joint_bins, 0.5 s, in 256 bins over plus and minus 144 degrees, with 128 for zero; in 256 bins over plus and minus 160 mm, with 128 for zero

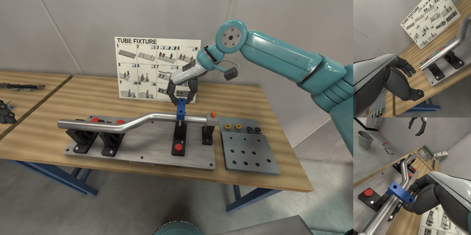R joints 91 41 -72 100 100 -68 -18, 491 -88 1039, -1 4 -100, 24 97 3, 20, tips 14 29 124, 24 64 125, 6 64 126. L joints 118 93 -85 131 88 -77 30, 399 362 1097, 0 0 -100, -98 17 0, 50, tips 15 -14 125, 24 -80 126, 7 -79 125. Torso joints 285. Base. Camera 154 -13 1338, 66 -11 -75, -17 -99 0

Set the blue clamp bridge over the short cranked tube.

125 128 127 128 126 130 127 15 128 128 128 128 128 128 128 128 128 128 128 128 128 128 128 128 134 128 128 128 128 128 128 128 128 128 128 128 128 128
